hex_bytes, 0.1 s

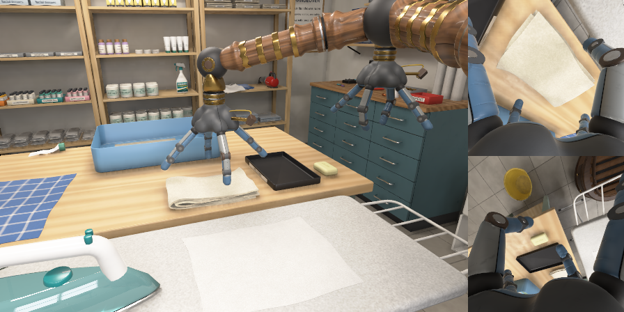R 423 242 925, 0 100 0, -79 0 -62, 75, tips 0 -47 179, 146 0 158, 0 47 179, -146 0 158. L -55 340 841, 0 100 0, 31 0 -95, 182, tips 0 101 179, 146 0 158, 0 -100 179, -146 0 157. Camera 424, -1 35 94, 100 2 0

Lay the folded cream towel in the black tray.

8008008008008008009D98008008008008008008008008008008008007DB7F481D800800800119800800800800800800800800800800800800
